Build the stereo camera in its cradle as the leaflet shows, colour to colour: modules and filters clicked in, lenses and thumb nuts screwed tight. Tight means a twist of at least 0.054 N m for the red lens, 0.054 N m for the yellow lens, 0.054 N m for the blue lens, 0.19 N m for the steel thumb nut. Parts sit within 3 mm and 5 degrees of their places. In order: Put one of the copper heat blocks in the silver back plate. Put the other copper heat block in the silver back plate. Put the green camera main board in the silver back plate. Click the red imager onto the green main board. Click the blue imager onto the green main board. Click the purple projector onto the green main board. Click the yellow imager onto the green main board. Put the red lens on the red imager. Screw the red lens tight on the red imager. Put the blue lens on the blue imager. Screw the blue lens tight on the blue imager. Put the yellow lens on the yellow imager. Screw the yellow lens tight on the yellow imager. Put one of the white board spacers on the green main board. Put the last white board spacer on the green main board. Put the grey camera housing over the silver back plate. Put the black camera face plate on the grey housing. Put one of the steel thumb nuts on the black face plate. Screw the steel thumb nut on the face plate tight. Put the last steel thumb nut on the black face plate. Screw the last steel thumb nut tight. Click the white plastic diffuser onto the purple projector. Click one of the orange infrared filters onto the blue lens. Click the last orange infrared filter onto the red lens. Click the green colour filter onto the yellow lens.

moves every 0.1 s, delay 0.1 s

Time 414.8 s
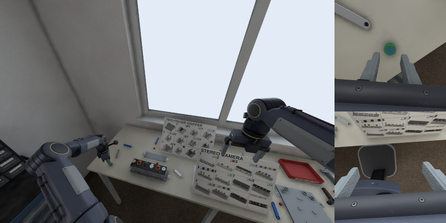C534 R572603318500600500597500476110e581541240 L391699373500600500549500413035e394593310

L501521499
L501513498
hold
hold
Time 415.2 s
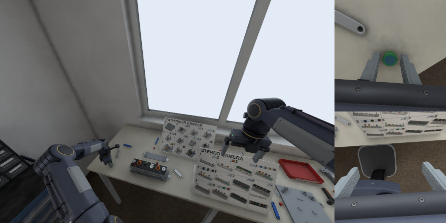C534 R572603318500600500597500476110e581541240 L391706373500600500549500413035e394597312

hold
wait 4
L501498499500500501465
hold
hold
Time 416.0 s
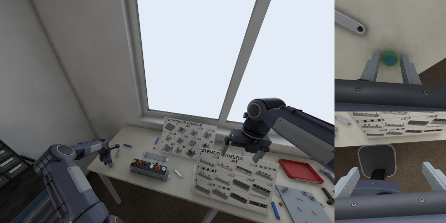C534 R572603318500600500597500476110e581541240 L391705373500600500549500413035e394597312

hold
hold
hold
L500494499
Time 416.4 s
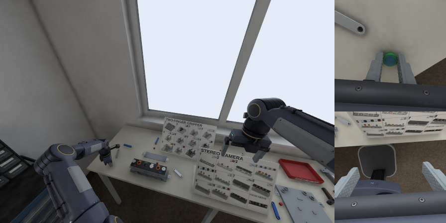C534 R572603318500600500597500476110e581541240 L391705373499600500549500413024e394597312

L500485499
L501475499
L501467499e500482490
L501468499
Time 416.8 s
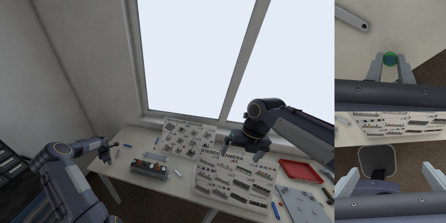C534 R572603318500600500597500476110e581541240 L391696373499600500549500413024e394591309

L500475498
L501486499
L501494499
hold
